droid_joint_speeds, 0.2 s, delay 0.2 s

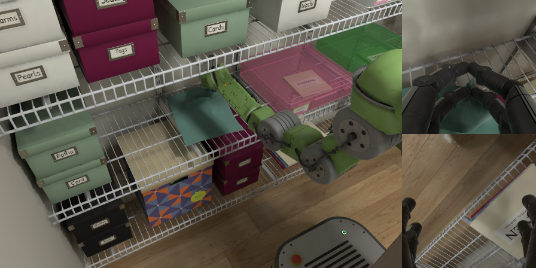R joints 15 -22 39 82 137 124 78, 399 -284 538, 0 0 -100, 72 69 0, 126, tips 18 -74 147, 18 74 147, -18 74 147, -18 -74 147. L joints 5 20 44 34 41 -61 73, 792 179 720, 73 -26 -64, -35 -94 -1, 0, tips 18 4 148, 18 -7 149, -18 -6 148, -18 9 148. Torso joints 494. Camera -180 716 1532, 63 -32 -71, -46 -89 0

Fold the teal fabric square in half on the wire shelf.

[0.00, 0.00, 0.00, 0.00, 0.00, 0.00, 0.00, 0.00, 0.000, 0.000, 0.000, 0.000, 0.000, 0.000, 0.000, 0.000, 0.000, 0.000, 0.000, 0.000, -0.02, -1.01, 0.61, 0.73, -0.21, 0.00, 0.38, 1.00, 0.000, 0.000, 0.000, 0.000, 0.000, 0.000, 0.000, 0.000, 0.000, 0.000, 0.000, 0.000, 0.000]
